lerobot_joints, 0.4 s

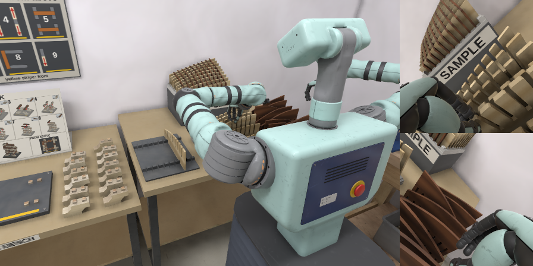R joints 78 115 -68 120 106 -59 48, 448 -419 209, 0 0 -100, 100 0 0, 14, tips 12 26 104, 17 52 105, 3 52 105. L joints 97 23 -76 94 89 -116 140, 514 -62 133, 7 0 -100, -98 -18 -7, 2, tips 12 -31 105, 17 -44 106, 3 -47 106. Torso joints 231. Base. Camera -317 493 658, 77 -36 -52, -40 -91 4
{"right_j1.pos": 77.8, "right_j2.pos": 114.8, "right_j3.pos": -68.3, "right_j4.pos": 119.7, "right_j5.pos": 105.7, "right_j6.pos": -59.0, "right_j7.pos": 47.8, "right_grip.pos": 17, "right_thumb_x.pos": 12.3, "right_thumb_y.pos": 26.0, "right_thumb_z.pos": 104.5, "right_index_x.pos": 17.5, "right_index_y.pos": 52.0, "right_index_z.pos": 105.5, "right_middle_x.pos": 3.3, "right_middle_y.pos": 52.4, "right_middle_z.pos": 104.9, "left_j1.pos": 97.5, "left_j2.pos": 22.6, "left_j3.pos": -75.9, "left_j4.pos": 93.9, "left_j5.pos": 88.7, "left_j6.pos": -116.2, "left_j7.pos": 140.0, "left_grip.pos": 2, "left_thumb_x.pos": 12.2, "left_thumb_y.pos": -31.0, "left_thumb_z.pos": 104.7, "left_index_x.pos": 17.2, "left_index_y.pos": -44.1, "left_index_z.pos": 106.0, "left_middle_x.pos": 3.3, "left_middle_y.pos": -46.7, "left_middle_z.pos": 105.6, "t1.pos": 231.1, "forward.pos": 0.0, "left.pos": 0.0, "turn_left.pos": 0.0}

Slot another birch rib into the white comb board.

{"right_j1.pos": 77.8, "right_j2.pos": 114.9, "right_j3.pos": -68.3, "right_j4.pos": 119.7, "right_j5.pos": 105.7, "right_j6.pos": -59.0, "right_j7.pos": 47.8, "right_grip.pos": 17, "right_thumb_x.pos": 12.4, "right_thumb_y.pos": 25.9, "right_thumb_z.pos": 104.5, "right_index_x.pos": 17.5, "right_index_y.pos": 51.7, "right_index_z.pos": 105.4, "right_middle_x.pos": 3.3, "right_middle_y.pos": 52.4, "right_middle_z.pos": 104.9, "left_j1.pos": 96.9, "left_j2.pos": 22.6, "left_j3.pos": -76.2, "left_j4.pos": 94.3, "left_j5.pos": 87.7, "left_j6.pos": -115.8, "left_j7.pos": 140.4, "left_grip.pos": 0, "left_thumb_x.pos": 14.4, "left_thumb_y.pos": -41.1, "left_thumb_z.pos": 101.4, "left_index_x.pos": 17.0, "left_index_y.pos": -40.5, "left_index_z.pos": 103.8, "left_middle_x.pos": 3.4, "left_middle_y.pos": -44.5, "left_middle_z.pos": 104.2, "t1.pos": 231.1, "forward.pos": 0.0, "left.pos": -0.2, "turn_left.pos": 0.0}
